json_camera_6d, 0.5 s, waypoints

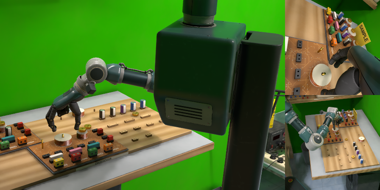R -261 107 1435, -4 93 37, -99 1 -13, 58, tips 14 9 125, 24 82 125, 6 83 126, -10 43 56, -22 42 51. Base. Camera 705, 4 -93 -36
{"arm": {"position": [-0.261, 0.107, 1.435], "rotation": [0.126, 0.373, -0.919, -0.991, 0.006, -0.134], "gripper": 0.058, "thumb": [0.014, 0.009, 0.125], "index": [0.024, 0.082, 0.125], "middle": [0.006, 0.083, 0.126], "ring": [-0.010, 0.043, 0.056], "little": [-0.022, 0.042, 0.051]}, "base": [0.000, 0.000, 0.000]}

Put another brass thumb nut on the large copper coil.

{"arm": {"position": [-0.136, 0.051, 1.562], "rotation": [0.421, 0.351, -0.837, -0.906, 0.113, -0.408], "gripper": 0.066, "thumb": [0.015, 0.006, 0.125], "index": [0.024, 0.087, 0.125], "middle": [0.006, 0.088, 0.126], "ring": [-0.010, 0.041, 0.065], "little": [-0.020, 0.038, 0.058]}, "base": [0.000, 0.000, 0.000]}
